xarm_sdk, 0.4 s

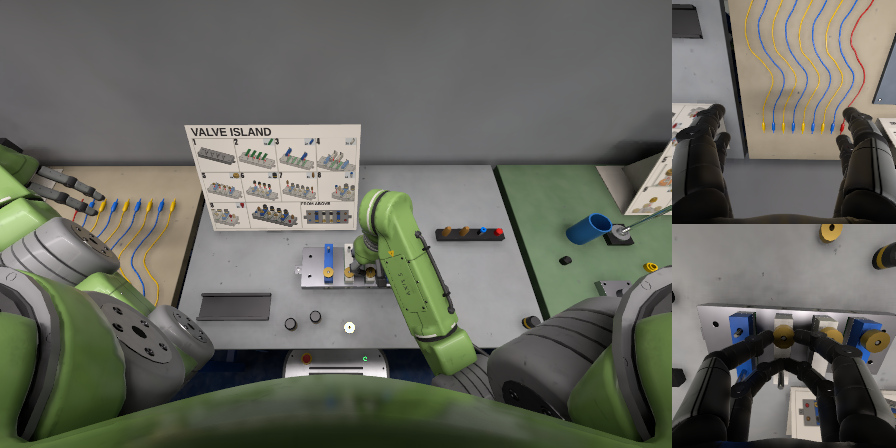R 330 -83 82, 0 0 -100, -8 100 0, 18, tips 19 -17 145, 18 17 146, -18 4 145, -18 -5 144. L 402 576 252, 0 0 -100, 0 100 0, 126, tips 18 74 147, 18 -74 147, -18 -74 147, -18 74 147. Base. Head 0 62. Camera 96 2 739, 47 0 -88, 0 -100 0
right.set_servo_cartesian([329.7, -82.7, 82.0, 179.9, -0.1, -175.3])
right.set_gripper_position(123)
right.move_thumb(18.7, -16.9, 145.4)
right.move_index(18.4, 17.3, 145.9)
right.move_middle(-18.4, 4.4, 144.7)
right.move_ring(-18.4, -4.8, 144.5)
left.set_servo_cartesian([401.6, 575.7, 252.0, 180.0, 0.0, 180.0])
left.set_gripper_position(850)
left.move_thumb(18.4, 74.0, 146.6)
left.move_index(18.4, -74.1, 146.5)
left.move_middle(-18.4, -74.1, 146.5)
left.move_ring(-18.4, 74.1, 146.5)
base.move(0.0, 0.0, 0.0)
head.move(0.0, 62.0)

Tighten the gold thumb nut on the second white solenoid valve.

right.set_servo_cartesian([329.6, -87.9, 82.6, 180.0, -0.1, -189.8])
right.set_gripper_position(22)
right.move_thumb(18.7, 11.8, 129.6)
right.move_index(18.4, -25.6, 118.9)
right.move_middle(-18.4, -32.9, 115.4)
right.move_ring(-18.4, 32.9, 115.8)
left.set_servo_cartesian([401.8, 575.8, 251.8, 179.9, 0.0, 180.0])
head.move(0.0, 61.9)
